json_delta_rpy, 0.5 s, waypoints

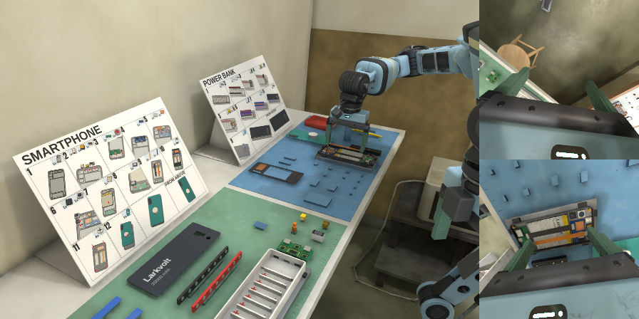R 387 -329 876, 0 0 -100, 94 -35 0, 104. L 290 389 1041, 0 0 -100, -25 97 0, 110. Base. Camera 529 855 1418, 16 -87 -46, -98 -17 0

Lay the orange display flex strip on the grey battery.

{"right": {"position": {"x": -24.4, "y": -8.6, "z": -17.4}, "rotation": {"roll": 0.1, "pitch": 0.3, "yaw": 0.0}, "grip": 0.92}, "left": {"position": {"x": 0.1, "y": -0.2, "z": 0.2}}, "base": {"forward": 0.0, "left": -0.1, "turn_left": 0.0}}
